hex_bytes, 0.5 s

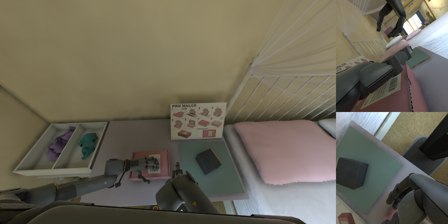R 58 628 162, 10 44 89, 18 87 -45, 31, tips 15 13 124, 25 61 125, 6 60 124, -14 62 121. L -118 771 206, 46 89 6, -86 46 -22, 21, tips 101 -69 63, 29 -104 124, 6 -108 124, -18 -105 121. Base. Head 3 48. Camera 1597, 0 74 67, 100 0 0

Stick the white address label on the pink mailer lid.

800800800800800800AC58008008008008008008008008008008008006957E180D7D780E7DAC988008008008008008008008117FF800800800800800800800800
